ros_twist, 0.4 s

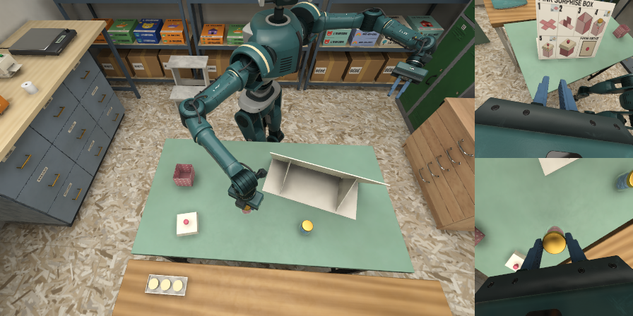R 333 -610 1041, -1 9 -100, 99 15 0, 44. L 563 117 1167, 1 -77 -64, -100 0 0, 20. Base. Camera 503 -848 1805, -35 41 -84, 78 62 -3

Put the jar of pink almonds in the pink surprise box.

right_twist: {linear: {x: 0.000, y: 0.000, z: 0.000}, angular: {x: 0.00, y: 0.00, z: 0.00}}
right_gripper: {position: 0.043}
left_twist: {linear: {x: 0.000, y: 0.000, z: 0.000}, angular: {x: 0.00, y: 0.00, z: 0.00}}
left_gripper: {position: 0.020}
cmd_vel: {linear: {x: -0.219, y: 0.020}, angular: {z: -0.540}}
